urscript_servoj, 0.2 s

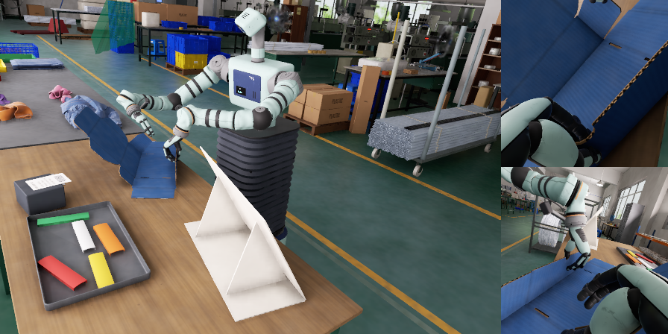R joints 48 28 -6 67 123 -110 1, 538 -154 890, -38 43 -82, 50 84 21, 37, tips 13 15 104, 18 64 105, 3 64 105. L joints 73 35 -66 80 86 -78 45, 558 59 841, -20 16 -97, -77 58 26, 0, tips 13 -30 104, 17 -39 103, 3 -40 104. Torso joints 230. Base. Camera 1388 1231 1462, -68 -61 -40, -70 71 10
servoj([0.8348, 0.4905, -0.1114, 1.1693, 2.1535, -1.9247, 0.0176]) # right
rq_move(138) # right
set_thumb([0.013, 0.015, 0.104]) # right
set_index([0.018, 0.064, 0.105]) # right
set_middle([0.003, 0.064, 0.105]) # right
servoj([1.2752, 0.6174, -1.1444, 1.4038, 1.5047, -1.3568, 0.7786]) # left
rq_move(255) # left
set_thumb([0.013, -0.030, 0.104]) # left
set_index([0.017, -0.039, 0.103]) # left
set_middle([0.003, -0.040, 0.104]) # left
set_torso([0.230])
set_base([0.000, 0.000, 0.0000])

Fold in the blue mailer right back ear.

servoj([0.8938, 0.4485, -0.1060, 0.9890, 2.0998, -1.9109, -0.1085]) # right
rq_move(137) # right
set_thumb([0.013, 0.014, 0.104]) # right
set_index([0.018, 0.065, 0.105]) # right
servoj([1.2667, 0.6131, -1.1486, 1.3951, 1.4996, -1.3505, 0.7732]) # left
set_thumb([0.018, -0.065, 0.082]) # left
set_index([0.015, -0.020, 0.090]) # left
set_middle([0.005, -0.030, 0.098]) # left
